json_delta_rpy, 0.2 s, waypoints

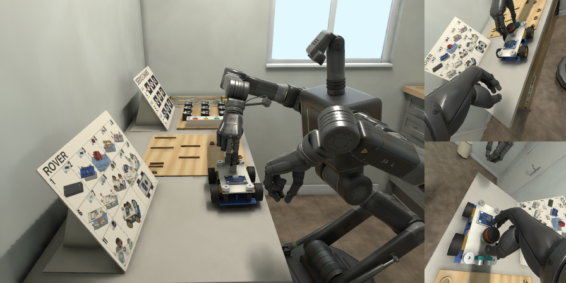R 473 130 121, 6 0 -100, 37 93 2, 56, tips 15 11 124, 24 82 126, 6 83 126, -10 40 64, -22 39 58. L 430 432 152, 0 0 -100, -64 77 0, 5, tips 15 -36 124, 24 -56 125, 6 -57 125, -10 -40 66, -21 -39 59. Base. Camera 720 1029 551, -18 -91 -38, -98 20 0

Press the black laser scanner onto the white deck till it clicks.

{"right": {"position": {"x": 0.2, "y": -2.4, "z": 12.8}, "grip": 0.58, "thumb": {"thumb_x": -0.2, "thumb_y": 0.4, "thumb_z": 0.1}, "index": {"index_x": -0.4, "index_y": 0.4, "index_z": 0.2}, "middle": {"middle_x": 0.0, "middle_y": 0.9, "middle_z": 0.2}, "ring": {"ring_x": 0.0, "ring_y": 0.0, "ring_z": 1.4}, "little": {"little_x": 0.0, "little_y": 0.0, "little_z": 2.0}}, "left": {"position": {"x": 0.0, "y": 0.1, "z": -0.2}, "thumb": {"thumb_x": 0.1, "thumb_y": 0.0, "thumb_z": 0.0}, "middle": {"middle_x": 0.0, "middle_y": -0.1, "middle_z": 0.0}, "ring": {"ring_x": -0.8, "ring_y": 0.6, "ring_z": 0.5}, "little": {"little_x": 0.3, "little_y": 0.0, "little_z": -0.2}}, "base": {"forward": 0.1, "left": 0.0, "turn_left": 0.0}}
